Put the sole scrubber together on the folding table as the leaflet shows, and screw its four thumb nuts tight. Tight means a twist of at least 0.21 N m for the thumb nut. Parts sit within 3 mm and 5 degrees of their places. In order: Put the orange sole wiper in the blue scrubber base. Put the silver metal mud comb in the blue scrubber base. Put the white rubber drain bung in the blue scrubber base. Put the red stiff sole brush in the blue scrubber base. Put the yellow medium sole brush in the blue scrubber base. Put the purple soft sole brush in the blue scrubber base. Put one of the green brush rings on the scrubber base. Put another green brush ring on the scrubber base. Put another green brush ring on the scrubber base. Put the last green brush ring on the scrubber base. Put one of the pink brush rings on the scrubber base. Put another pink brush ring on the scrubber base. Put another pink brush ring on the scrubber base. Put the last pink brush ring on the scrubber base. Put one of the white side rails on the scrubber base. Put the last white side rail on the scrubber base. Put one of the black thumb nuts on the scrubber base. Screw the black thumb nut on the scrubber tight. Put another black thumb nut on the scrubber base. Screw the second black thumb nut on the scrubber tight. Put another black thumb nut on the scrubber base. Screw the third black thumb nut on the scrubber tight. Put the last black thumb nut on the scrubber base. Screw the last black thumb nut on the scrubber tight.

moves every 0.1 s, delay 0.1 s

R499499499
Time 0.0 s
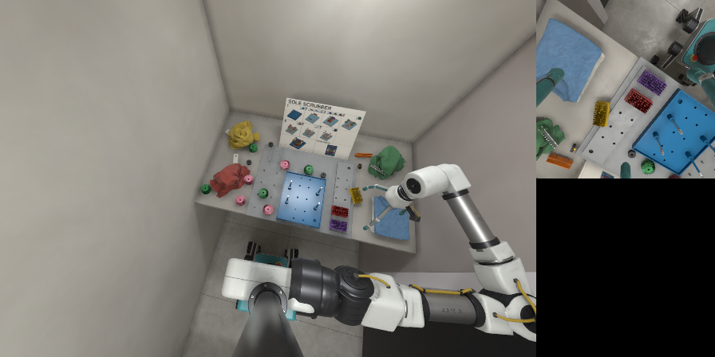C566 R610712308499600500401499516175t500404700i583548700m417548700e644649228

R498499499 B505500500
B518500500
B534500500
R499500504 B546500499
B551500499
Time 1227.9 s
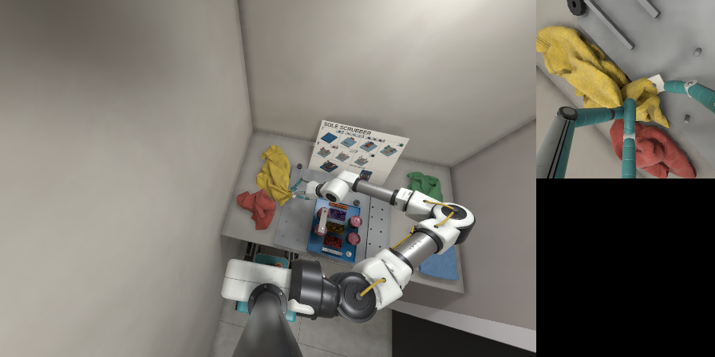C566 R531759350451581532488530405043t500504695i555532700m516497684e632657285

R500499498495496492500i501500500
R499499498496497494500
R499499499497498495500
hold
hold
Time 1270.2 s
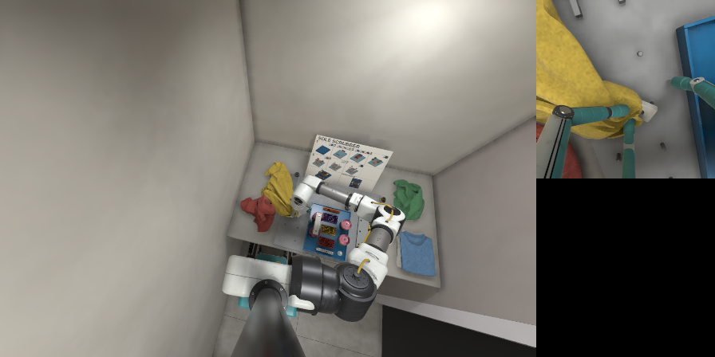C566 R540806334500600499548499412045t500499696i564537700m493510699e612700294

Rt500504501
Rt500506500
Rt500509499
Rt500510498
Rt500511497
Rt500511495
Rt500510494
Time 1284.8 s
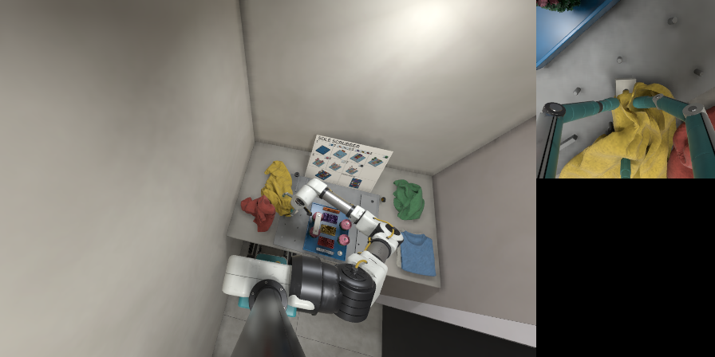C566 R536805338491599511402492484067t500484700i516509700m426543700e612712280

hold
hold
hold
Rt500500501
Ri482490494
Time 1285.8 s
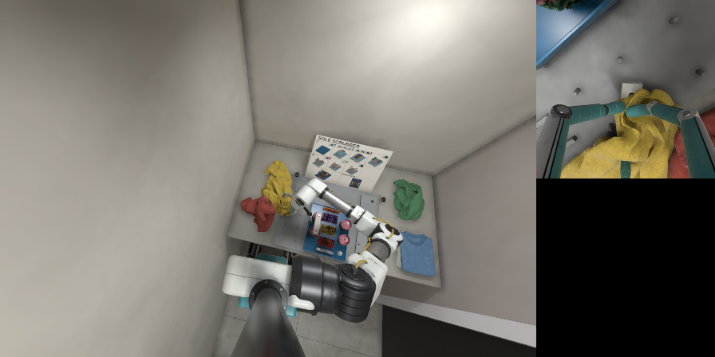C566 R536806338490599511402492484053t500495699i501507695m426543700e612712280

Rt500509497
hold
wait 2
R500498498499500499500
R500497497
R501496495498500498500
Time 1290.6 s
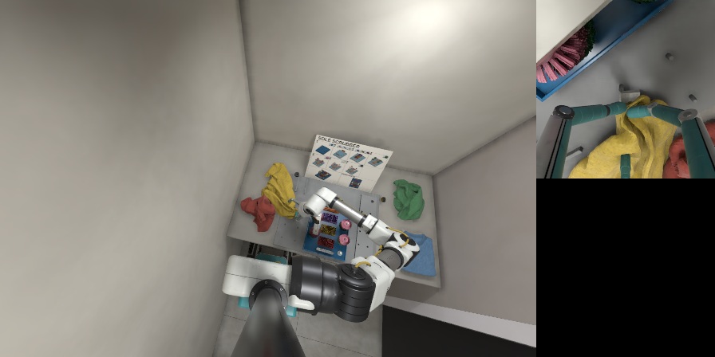C566 R543805330487598516402489484043t500495699i501508695m439536702e621708269

Rm509495499
Rm508495499
Rm507496498
hold
hold
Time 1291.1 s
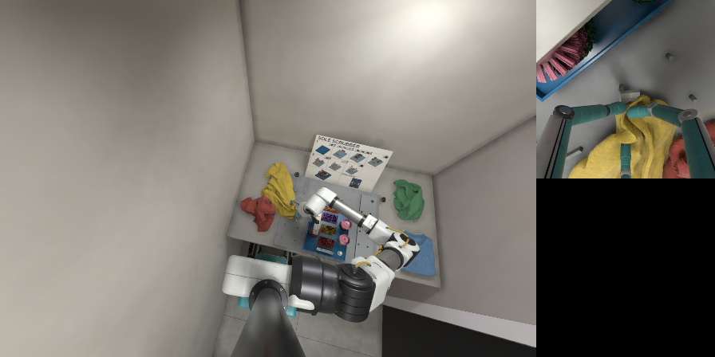C566 R543804330487598516402489484034t500495699i501508695m451528701e621708269

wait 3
R499499499499500499500
R498499499497500498500
R498499499495500497500
R497499500494500495500
R497498501493500494500
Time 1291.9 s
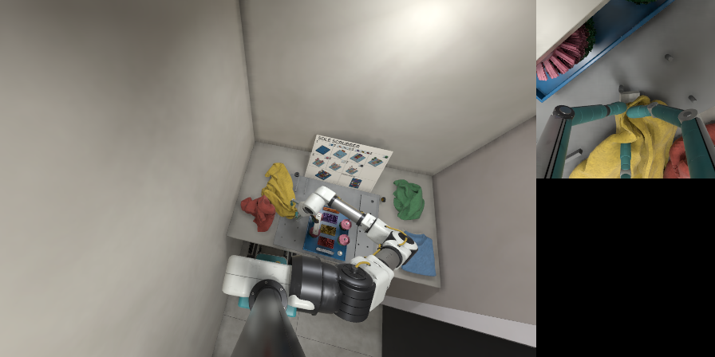C566 R543805329489599512402491484032t500495699i501508695m453527699e619708272

R497498501492500493500
R497498501491500493500
R497499500491500493500
R496499500491500493500
R497499500491500492500
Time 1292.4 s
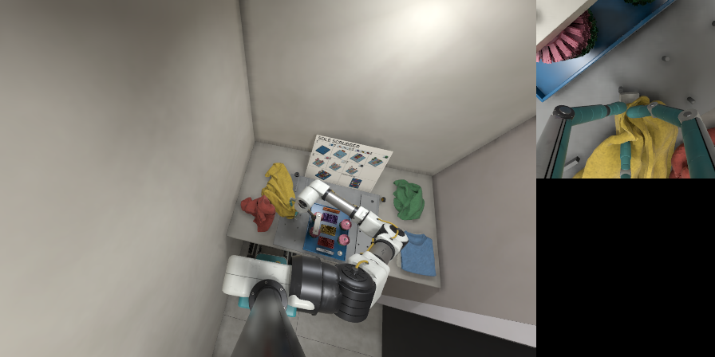C566 R542804329497600501401498485032t500495699i501508695m453527699e615710278

R497499500492500493500
R497500500492500493500
R498500500493500494500
R498500499494500495500
R499500499496500496500
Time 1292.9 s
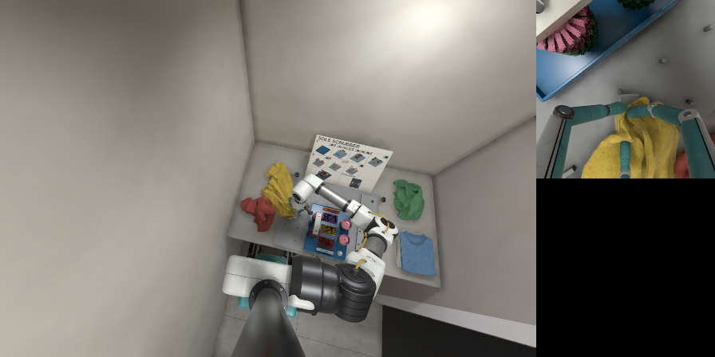C566 R542804329506599490401505485032t500495699i501508695m453527699e608711287

R499501498497500497500
hold
hold
R499501498498500499500
hold
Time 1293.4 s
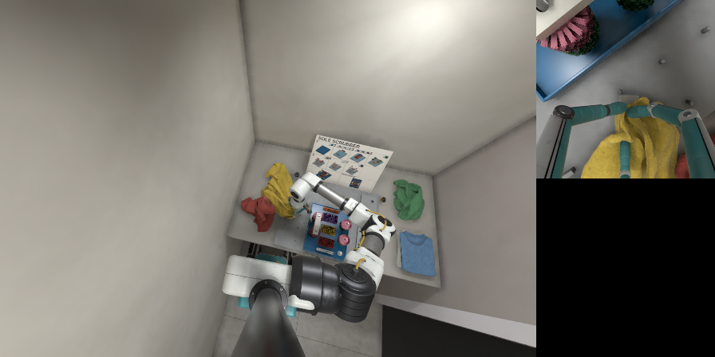C566 R542804329508599489401506485032t500495699i501508695m453526699e606712288

hold
hold
hold
hold
R499501498498500498500
R499501498497500497500
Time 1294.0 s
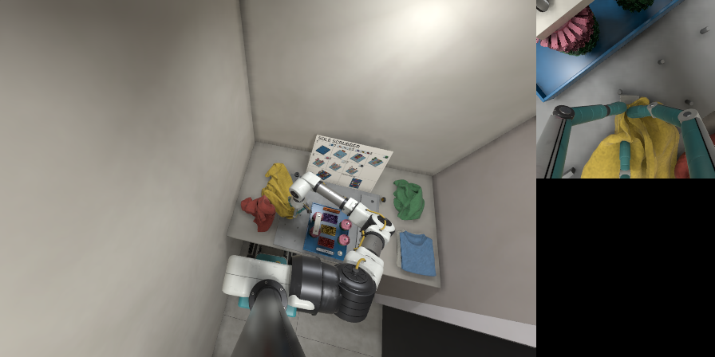C566 R542803329508599488401506485032t500495699i501508695m453526699e606712288

R498500500496500496500
R498499500495500496500
R498498501494500495500
R497498501493500494500
R497499502492500494500
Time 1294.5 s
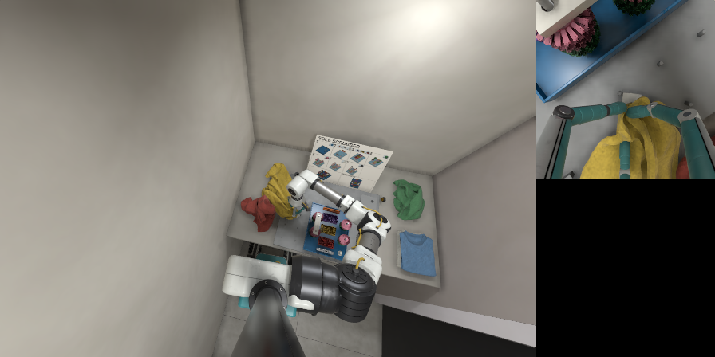C566 R542803329513597482402511484030t500495699i500507695m454525699e602712292

R497499502492500493500
R497499503492500493500
R497499502492499493500
R497499502492499494500
R497499501493500495500
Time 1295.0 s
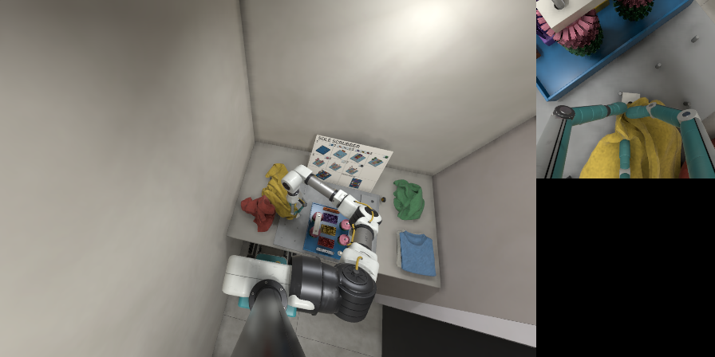C566 R542802330521594473403516483029t500496699i500507695m455524699e596712297

R498499501494500495500
R499500500495500496500
R499501500496500496500
R499501499497500497500
hold
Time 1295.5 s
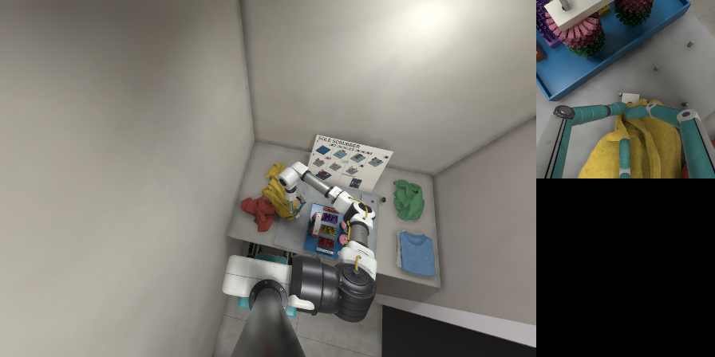C566 R542801330525591467404520482028t500496699i499507695m455524699e591712301

hold
hold
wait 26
R499502499498500499500
R499501499497500498500
R498501500496500496500
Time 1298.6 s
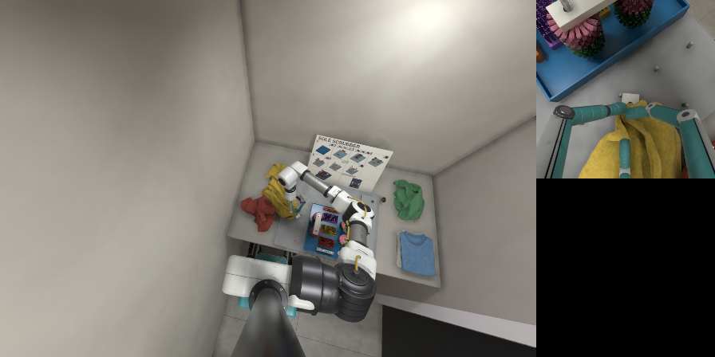C566 R542800330526590465404521481028t500496699i499507695m455524699e589712302

R497500501495500495500
R497500501494500495500e481496513
R497501501493500494500
R497501501492499494500e478493516
R497501501492499494500
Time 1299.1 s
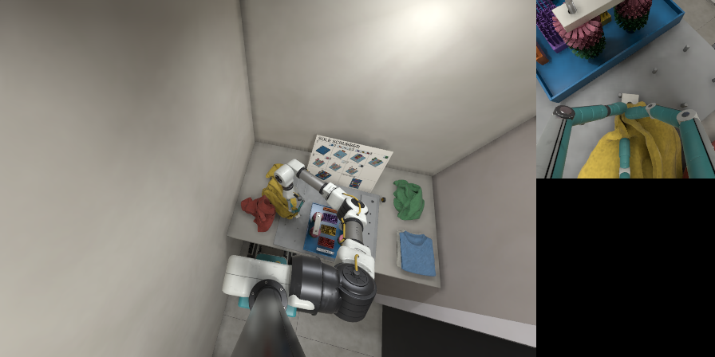C566 R541800331531586459405525480028t500496699i499507695m456524698e584712306

R497501501492500494500e477492516
R497501501493500494500
R498501501493500494500e477492514
R498500501494500495500
R498500500494500495500e481493512
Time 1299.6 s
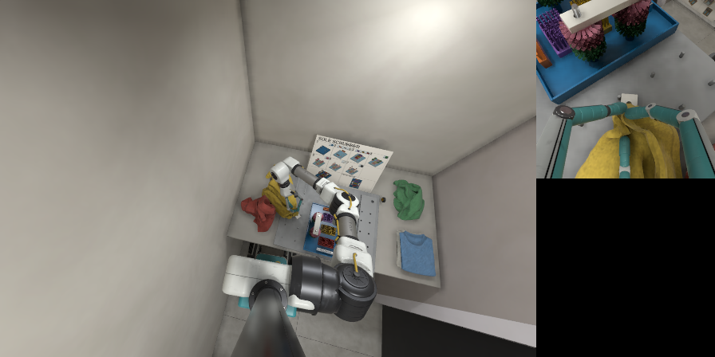C566 R541799331537579451407530477026t500496699i498506695m459522698e574708313

R499500500495500496500
R499501500e486493509
R499501500497500497500
hold
hold
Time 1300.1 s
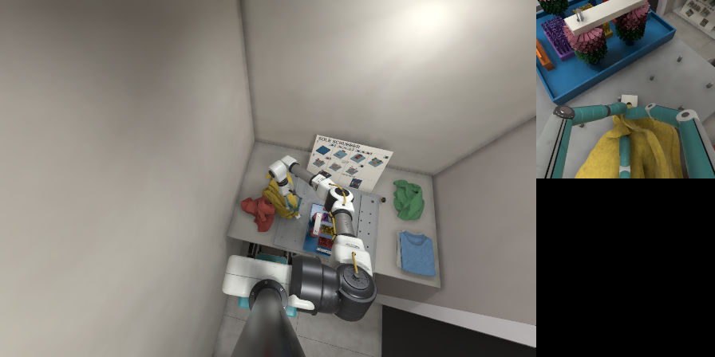C566 R540799331540575448408532476026t500496699i498506695m459522698e570706316

hold
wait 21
Rm489508501
Rm485510501
hold
hold
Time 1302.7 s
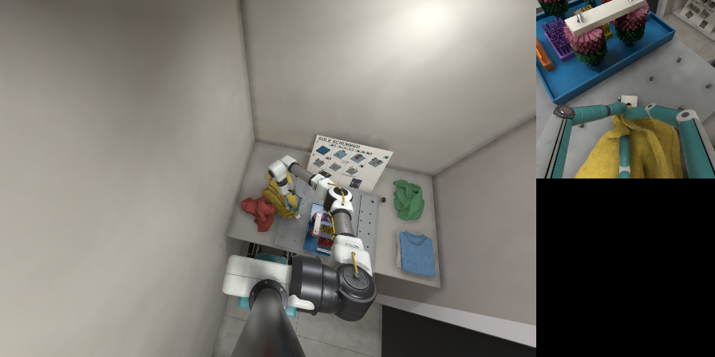C566 R540798331540575447409532476026t500496699i498506695m458523699e569706316

Rm486510501
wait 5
R501501498e500498502
R502499497
R503498496e503494504
hold
hold
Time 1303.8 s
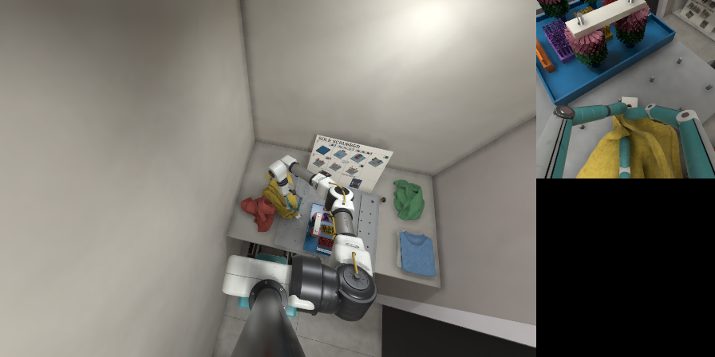C566 R541798331540575448409532476028t500496699i497507694m455524699e571705316

R501500498
hold
hold
hold
hold
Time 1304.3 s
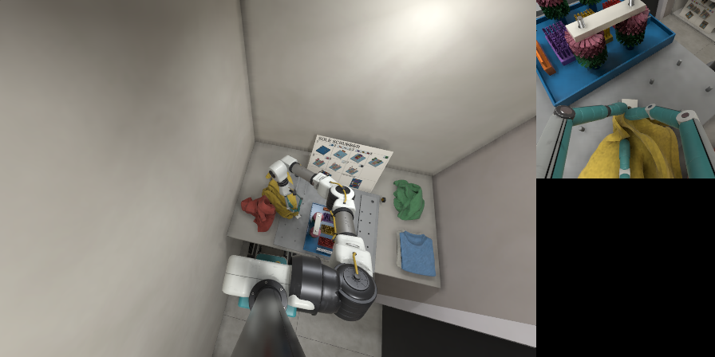C566 R541797330540575447409532476030t500496699i497507694m453525699e572704317

Rm486510500
Rm485510500
hold
R500502499
Rm486510500
hold
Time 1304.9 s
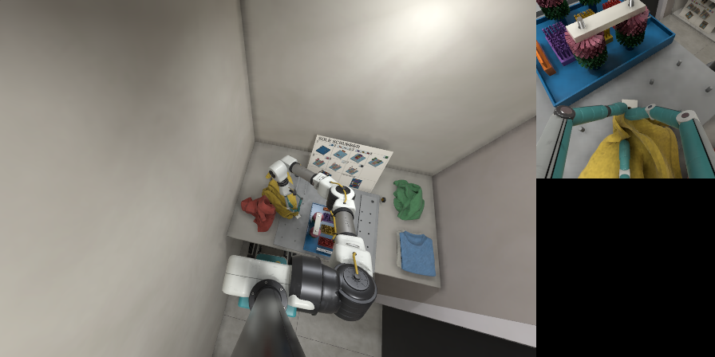C566 R541797330540575447409532476031t500496699i497507694m452526699e572704317

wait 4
R501500498
R501499497
R502498496e502496502
R502498496m486510500
R502499496
